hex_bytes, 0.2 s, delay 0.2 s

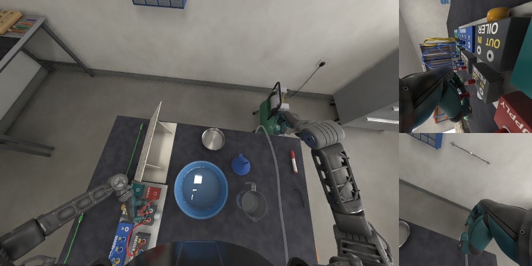R 348 566 253, -16 99 4, 24 0 97, 12, tips 17 28 107, 17 66 107, 7 44 74, -10 41 66. L -249 766 -130, 82 53 -21, 24 0 97, 2, tips 18 -34 106, 18 -58 108, 7 -45 63, -10 -42 56. Base. Head 0 69. Camera 856, 0 93 36, 100 0 0

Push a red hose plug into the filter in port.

800800800800800800E12800800800800800800800800800800800800800800800800800800FFF800800800800800800800800800800800800800800800800800
